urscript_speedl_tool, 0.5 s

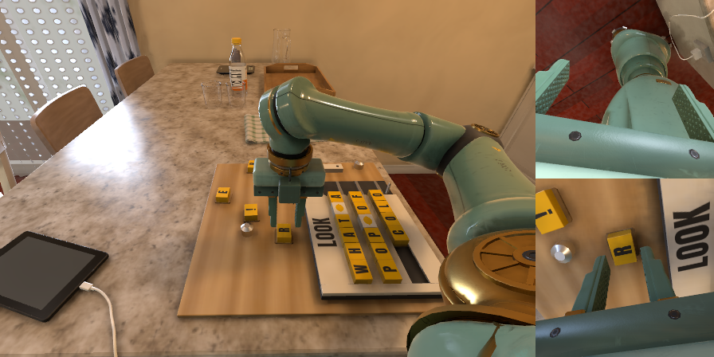R 34 345 347, 0 100 0, 100 0 -2, 34. L -294 90 -60, 0 100 0, 71 0 71, 110. Base. Head -45 36. Camera 404, 0 59 81, 100 0 0

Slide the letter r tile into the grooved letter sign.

speedl(in_tool([0.003, -0.003, 0.011, 0.00, 0.00, 0.00]), a=5) # right
rq_move(176) # right
speedl(in_tool([0.000, 0.000, 0.000, 0.00, 0.00, 0.00]), a=5) # left
rq_move(0) # left
set_base([0.000, 0.000, 0.000])
set_head([0.00, 0.00])
